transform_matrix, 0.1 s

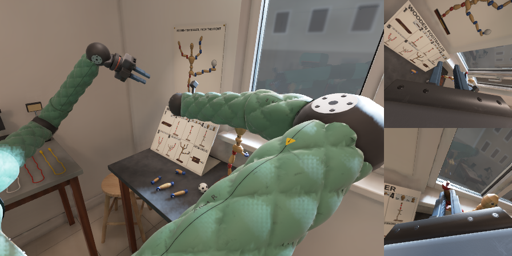R 876 59 391, 97 -13 -19, 2 -79 61, 13. L 713 366 487, 82 -28 -50, 22 -65 72, 27. Camera 216 -413 630, 66 64 -39, 70 -72 2
right matrix: 0.232 0.019 0.973 0.876 0.600 -0.790 -0.127 0.059 0.766 0.613 -0.195 0.391; gripper: 0.013
left matrix: 0.525 0.218 0.823 0.713 0.704 -0.654 -0.276 0.366 0.478 0.724 -0.497 0.487; gripper: 0.027

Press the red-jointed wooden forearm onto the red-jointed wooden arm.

right matrix: 0.232 0.020 0.973 0.876 0.600 -0.790 -0.127 0.059 0.766 0.613 -0.195 0.391; gripper: 0.000
left matrix: 0.525 0.218 0.823 0.712 0.704 -0.654 -0.276 0.366 0.478 0.724 -0.497 0.487
